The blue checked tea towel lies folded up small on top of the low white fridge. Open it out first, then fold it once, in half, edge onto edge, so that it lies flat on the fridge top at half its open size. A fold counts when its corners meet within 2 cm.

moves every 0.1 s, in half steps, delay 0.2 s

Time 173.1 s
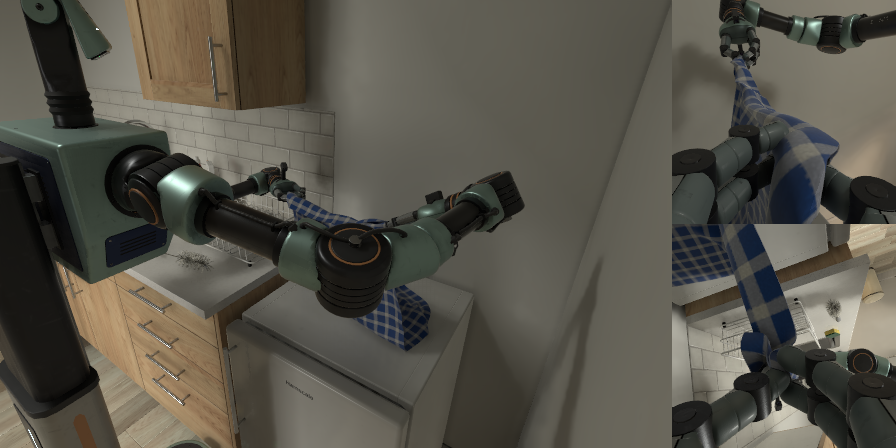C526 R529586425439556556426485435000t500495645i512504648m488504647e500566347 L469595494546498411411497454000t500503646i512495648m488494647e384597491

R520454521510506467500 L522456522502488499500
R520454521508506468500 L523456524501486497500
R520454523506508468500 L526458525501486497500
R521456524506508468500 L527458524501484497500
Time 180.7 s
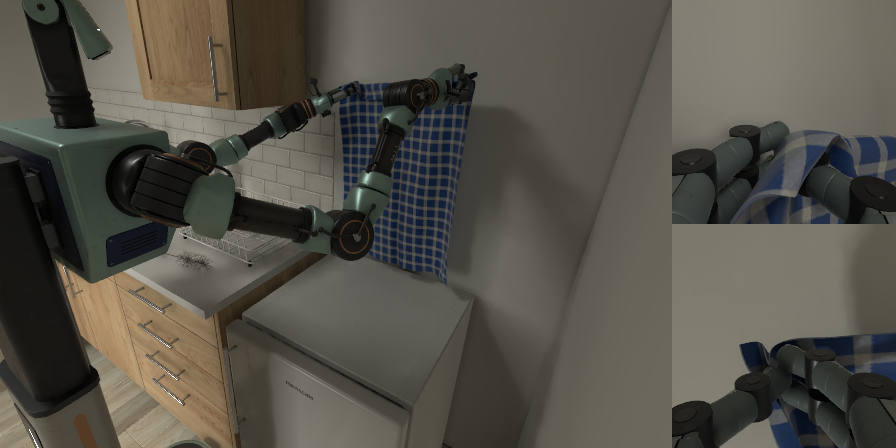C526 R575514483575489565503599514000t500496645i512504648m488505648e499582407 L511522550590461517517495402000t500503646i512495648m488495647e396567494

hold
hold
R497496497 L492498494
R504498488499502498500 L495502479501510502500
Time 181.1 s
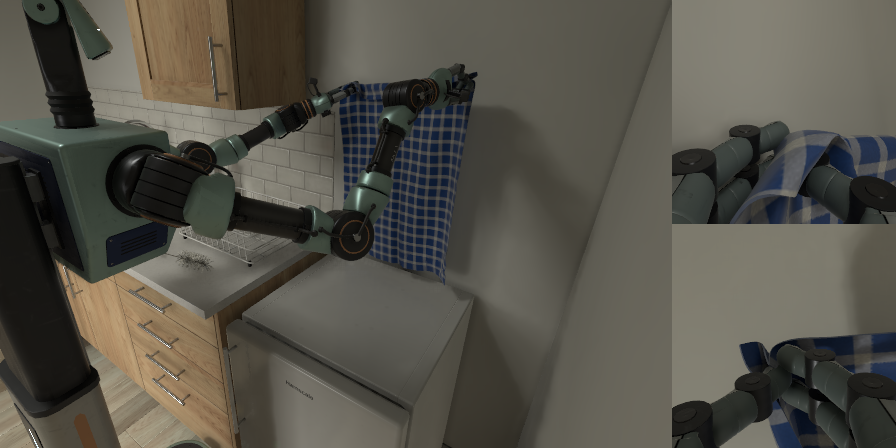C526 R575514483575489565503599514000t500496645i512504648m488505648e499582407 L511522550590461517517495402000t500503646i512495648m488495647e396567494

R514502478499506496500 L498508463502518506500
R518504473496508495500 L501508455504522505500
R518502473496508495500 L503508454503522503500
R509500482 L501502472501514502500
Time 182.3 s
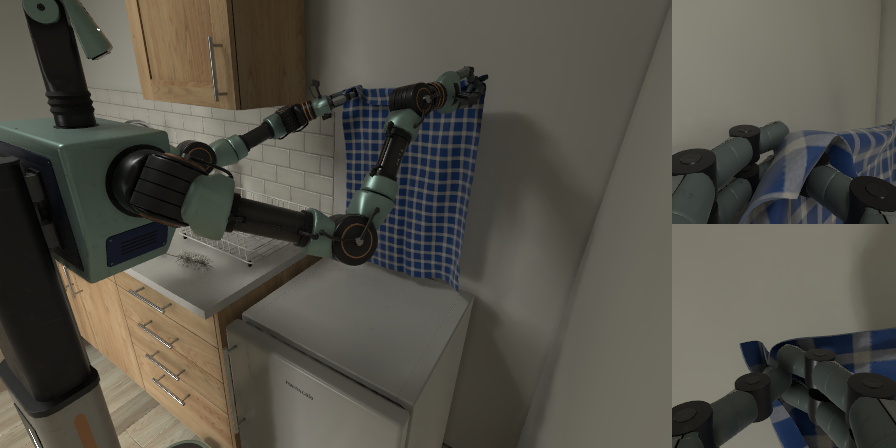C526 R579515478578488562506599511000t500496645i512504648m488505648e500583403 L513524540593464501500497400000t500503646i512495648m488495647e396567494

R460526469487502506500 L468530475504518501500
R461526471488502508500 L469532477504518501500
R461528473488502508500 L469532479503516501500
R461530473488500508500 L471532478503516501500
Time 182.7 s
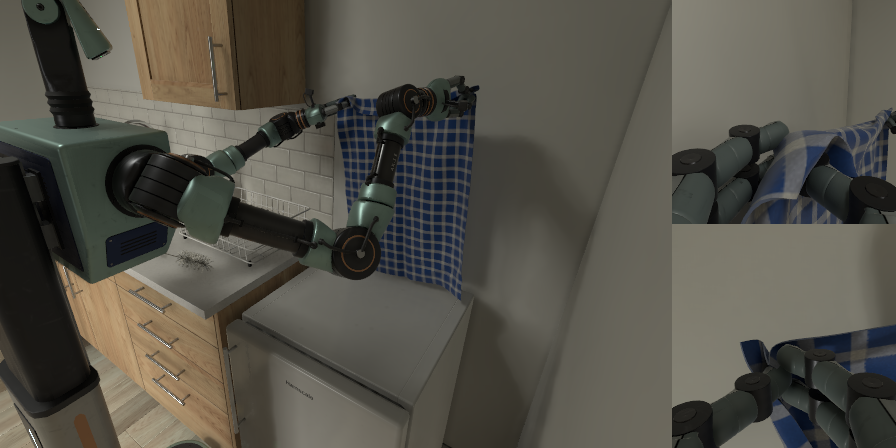C526 R572522471579497562502600502000t500496645i512504648m488505648e501585394 L507532535593465490488498401000t500503645i512495648m488495647e394576493

R462530471487500511500 L471530476503516501500
R462528471487502511500 L471530476503516501500
R462528471487504511500 L469530479505516502500
R461530473487504513500 L470530481505514502500
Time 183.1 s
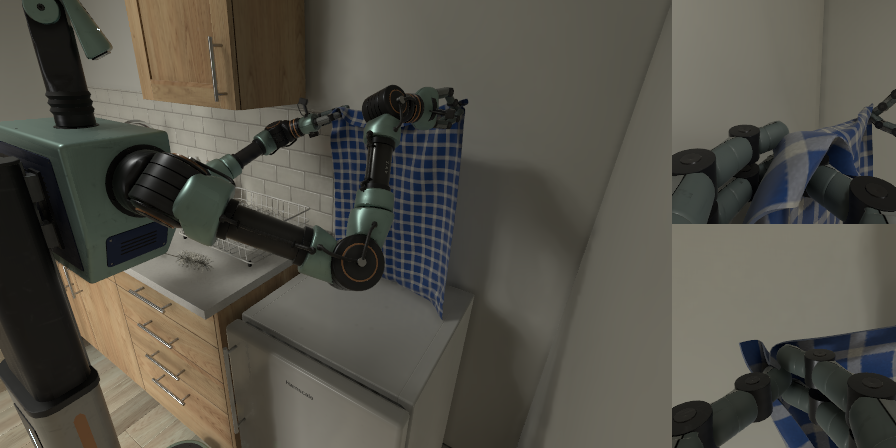C526 R565529466579508561495600493000t500496645i512504648m488505648e502585384 L502539531592466479477500403000t500502645i512495648m488495647e392583492

R464530474487504513500 L470530481503514503500
R464532474486506513500 L472530480504514505500
R466530476487506513500 L475526481504514505500
R478516484492504509500 L483514487
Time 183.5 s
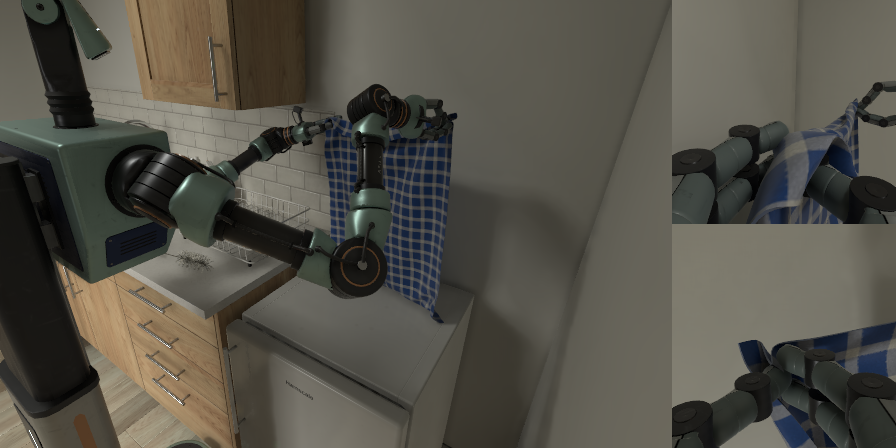C526 R558535461579519558487598486000t500496645i512504648m488505648e502584376 L497545527590468470468502405000t500502645i512495648m488495647e389588492

R491504492 L490504495
hold
hold
hold
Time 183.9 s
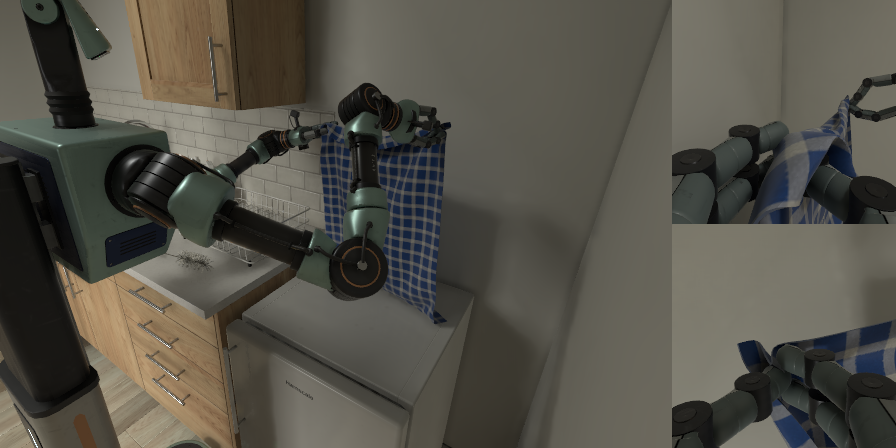C526 R554540458580527554480596481000t500496645i512504648m488505648e502583374 L494549524589471464463502407000t500502645i512495648m488495647e388590492

hold
R496496499 L498496501
hold
hold
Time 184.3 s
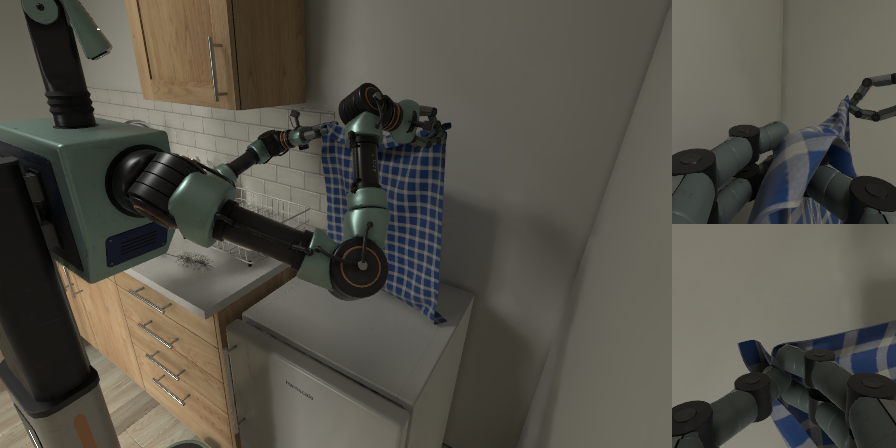C526 R554540458580527554480596481000t500496645i512504648m488505648e502583374 L494550524589471464463502407000t500502645i512495648m488495647e388590492

R497498499
hold
hold
hold
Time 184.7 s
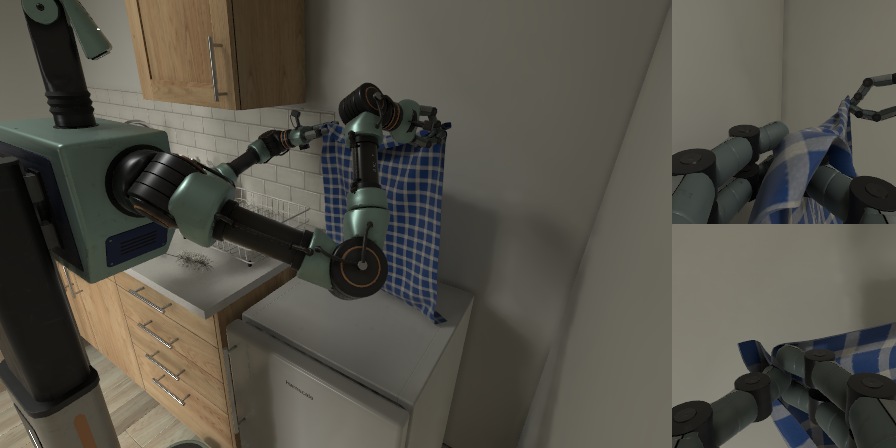C526 R554540458580527554480596481000t500496645i512504648m488505648e502583375 L495549525589471464463502407000t500502645i512495648m488495647e388589492

hold
hold
hold
hold
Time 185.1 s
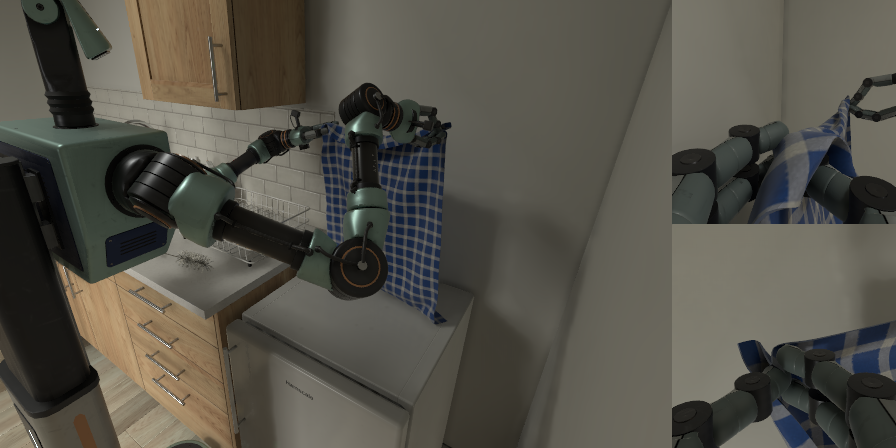C526 R554540458580527554480596481000t500496645i512504648m488505648e502583375 L495549525589471464463502407000t500502645i512495648m488495647e388589492

hold
hold
hold
hold
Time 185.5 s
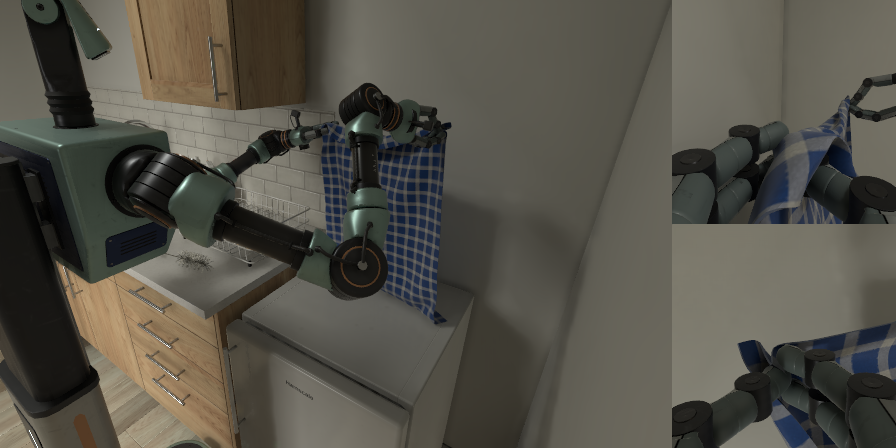C526 R554540458580527554480596481000t500496645i512504648m488505648e502583375 L495549525589471464463502407000t500502645i512495648m488495647e388589492

hold
hold
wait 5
R489504491492498513500 L488508489502504506500
R482512485486496528500 L480518479503510509500
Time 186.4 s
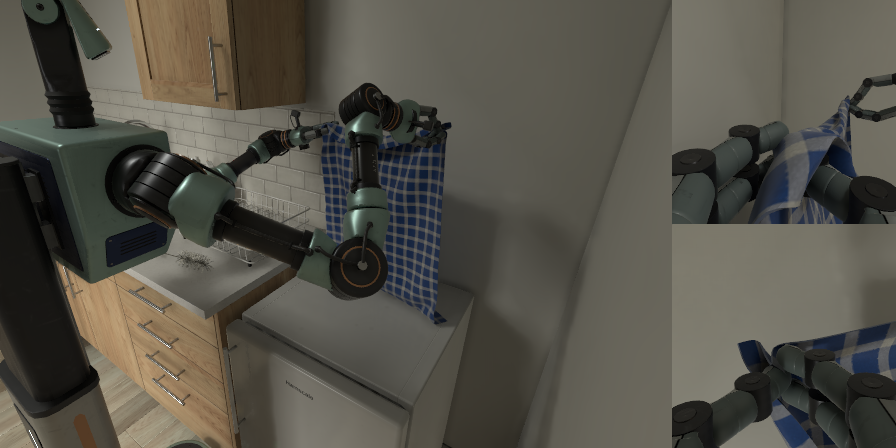C526 R554540458580527554480596481000t500496645i512504648m488505648e502583375 L495549525589471464463502407000t500502645i512495648m488495647e388589492

R479518482483496531500 L475524477504512511500
R478520480481494530500 L475526477506514511500
R478522478479492531500 L476528474506514513500
R475524477479490531500 L476528474506516513500
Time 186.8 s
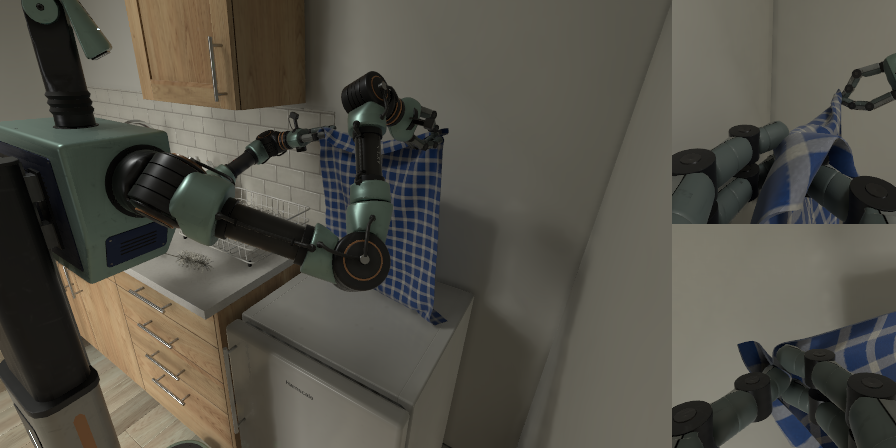C526 R552543456573543553466590473000t500495645i512504648m488505647e504581378 L492553522588477459458502409000t500502645i512495648m488495647e387591492

R474528475480490528500 L474530473506516511500
R476530472481488525500 L472532474505518509500
R476530472484486522500 L471534472505518509500
R473532471486486522500 L469536471507518508500
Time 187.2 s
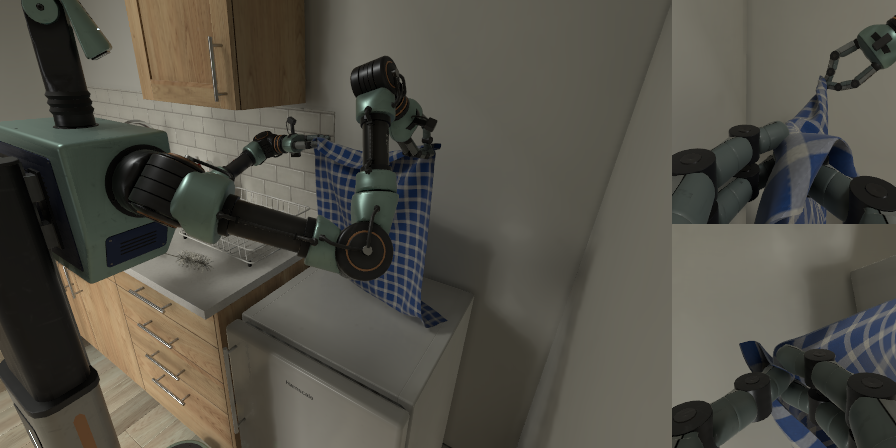C526 R547549451558565549450576458000t500495645i512504648m488505647e505577379 L487560516585486448448502415000t500502645i512495648m488495647e385594492

R472538467488488525500 L466540469507520508500
R471542465487490530500 L466542469504520507500
R469544466488492534500 L466544469503522508500
R469546464489494536500 L466546469503522508500
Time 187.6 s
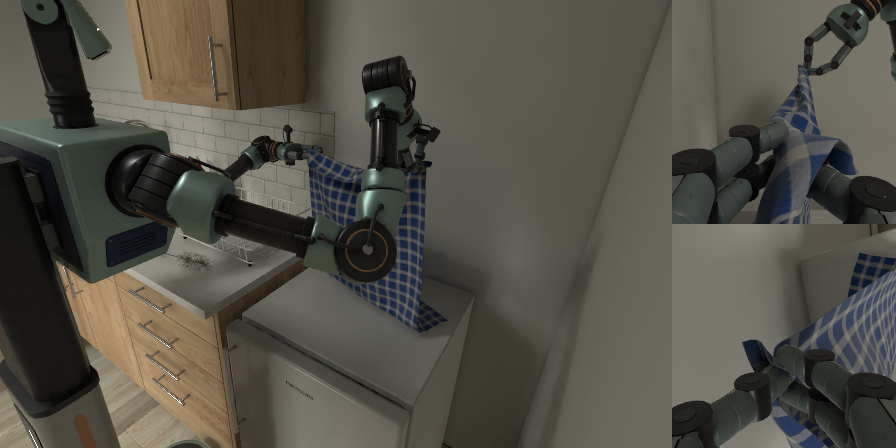C526 R542557445541579546443562446000t500495645i512503648m488505647e505574371 L482568510577494437437502422000t500502645i512495648m488495647e384596491

R469546464487494536500 L466546469504522505500
R471546464487496536500 L466544469503522503500
R471546465489496536500 L469542471501520502500
R472542467490494533500 L472540474501518502500
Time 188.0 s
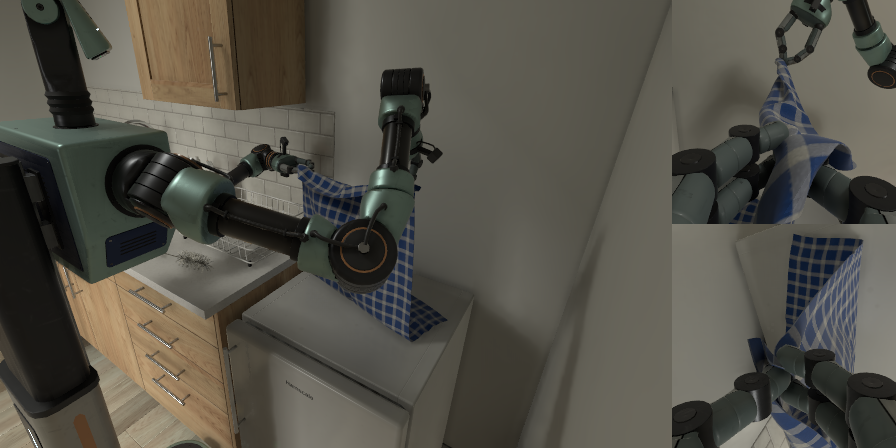C526 R536566439521589542434544439000t500495645i512504648m488505647e504570361 L476577504569498427427500431000t500502645i512495648m488495647e382599490

R473542469490494533500 L472538474501518502500
R474542469489496536500 L472538474500518500500
R476540468491500535500 L474536475498516501500
R474538469491500535500 L477536476498516501500
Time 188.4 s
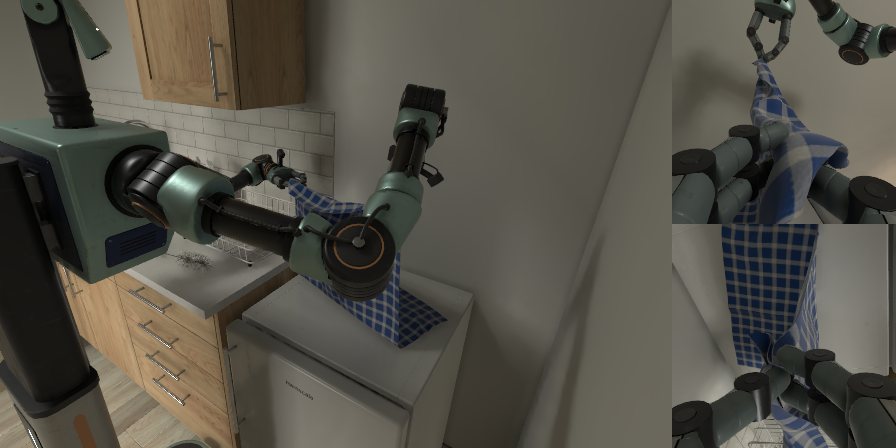C526 R530576432496594535428521434000t500495645i512504648m488504647e502566353 L470587498558500418418499442000t500502645i512495648m488495647e381601489

R478530474493502530500 L480528479498512501500
R483522481498502524500 L485520486498508501500
R485520482497502522500 L486516490498506501500
R486516484498502520500 L486514490498506501500
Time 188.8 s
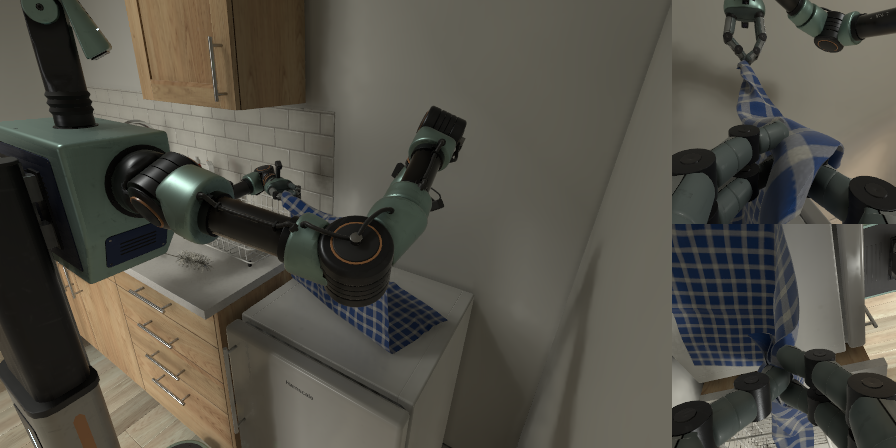C526 R525586426470591528426496433000t500495645i512504648m488504647e501565350 L464595493547499412412498453000t500502645i512494648m488495647e381603487

R490510491498502513500 L491508492498504501500
hold
R495498498
L496498499
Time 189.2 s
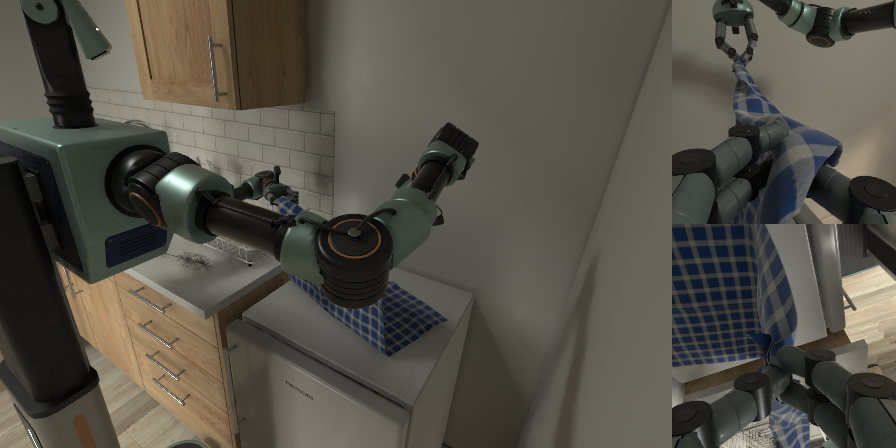C526 R523589423458586528426485434000t500495645i512504648m488504647e500564348 L463599491544497410410497456000t500502645i512494648m488495647e381603487

hold
hold
hold
hold
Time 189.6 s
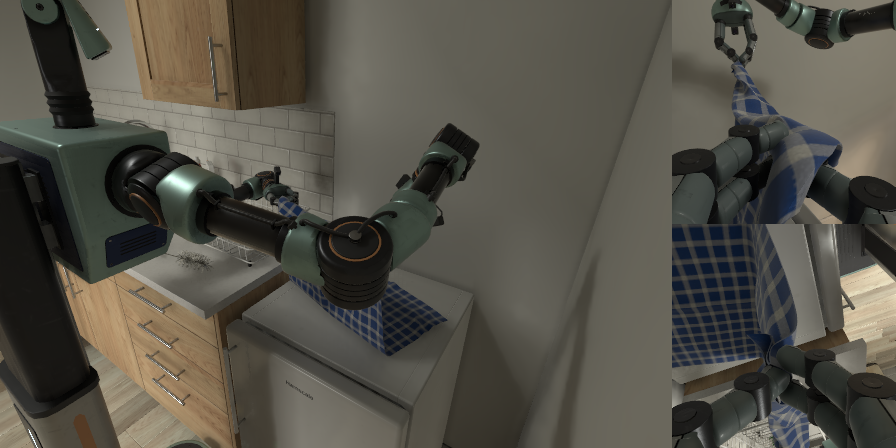C526 R523589423458586528426485434000t500495645i512504648m488504647e500564348 L463599491544497410410497456000t500502645i512494648m488495647e381603487

R494500496 L498500501
hold
hold
hold
hold
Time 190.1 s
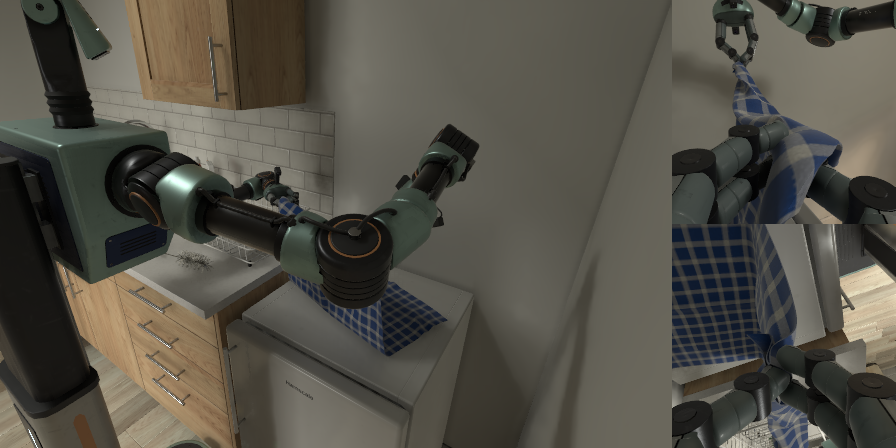C526 R523590423458586528426485434000t500495645i512504648m488504647e500563347 L463599491544497410410497456000t500502645i512494648m488495647e381603487

hold
R495498498
hold
hold
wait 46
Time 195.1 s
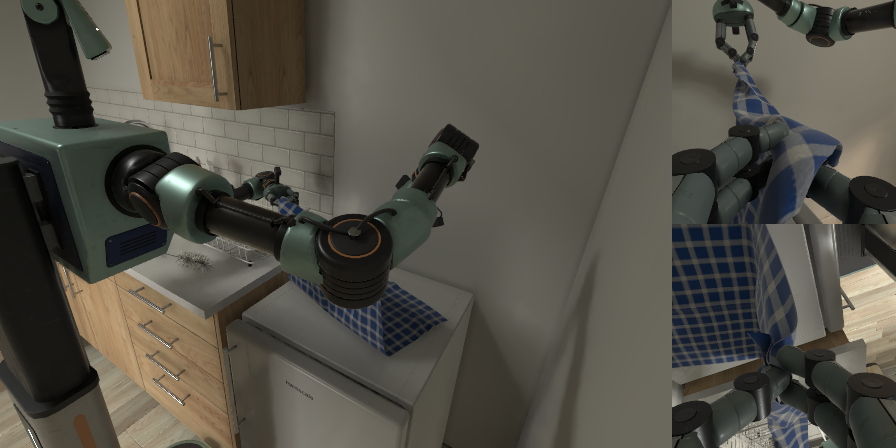C526 R523590423458586528426485434000t500495645i512504648m488504647e500563347 L463599491544497410410497456000t500502645i512494648m488495647e381603487

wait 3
R478512493494502508500 L481510500500498500500
R461528486488504519500 L467524503502496499500
R454534484483506523500 L465532503502496499500
R454534484482506521500 L468530500504496499500
R454536484480506515500 L470530500504498501500
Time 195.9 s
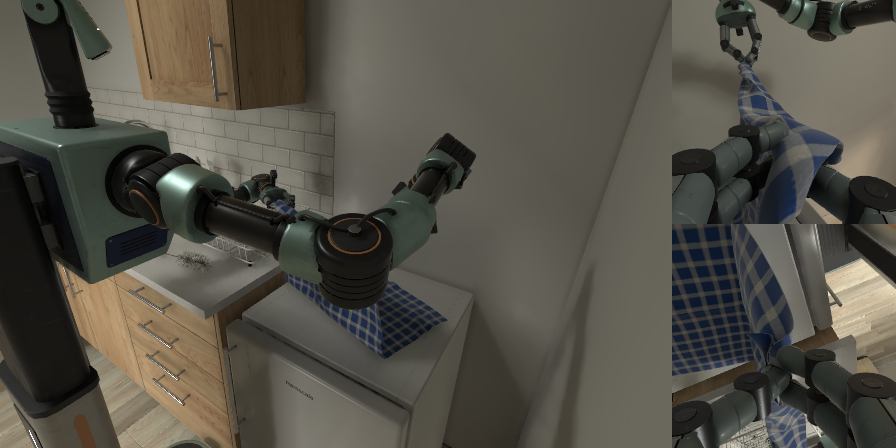C526 R518594422451584524427475437000t500495645i512504648m488503647e500562346 L459603492546498411411497454000t500502645i512494648m488495647e378606486

R454536482478504510500 L470528498504498501500
R452534483478500503500 L470528498505498502500
R455530486481500500500 L470528500505500502500
R471518489487500500500 L479516501
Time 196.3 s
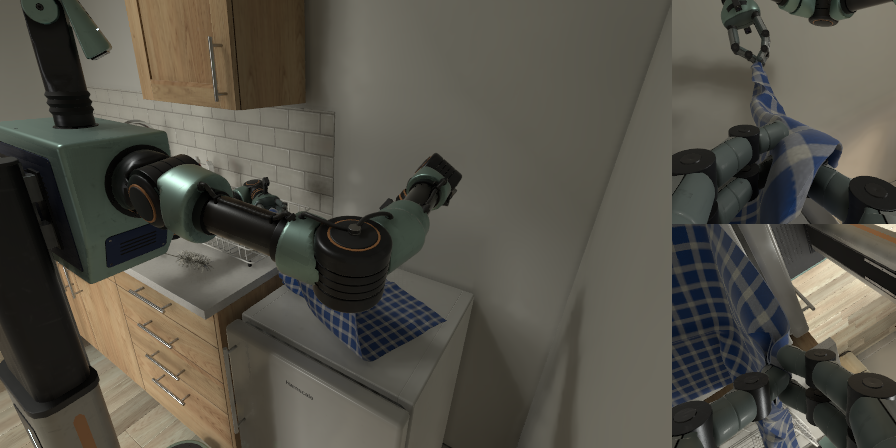C526 R510601419443581514428459444000t500494646i512504648m488503647e499562345 L454608492547500412412498453000t500502645i512494648m488495647e374611483

R487504494 L490506501502500499500
L497498499
R497498497
hold
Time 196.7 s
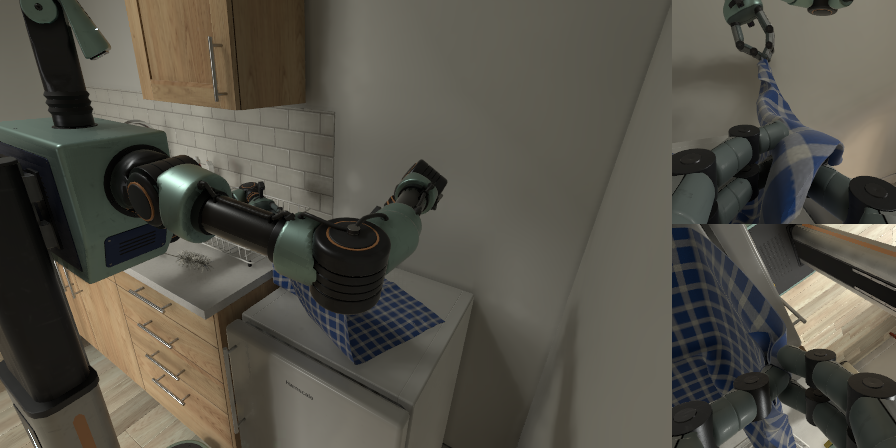C526 R505605417443582507428454448000t500494646i512504648m488503647e499563344 L450613492548503412412498452000t500502645i512494648m488495647e371614483

hold
hold
hold
hold
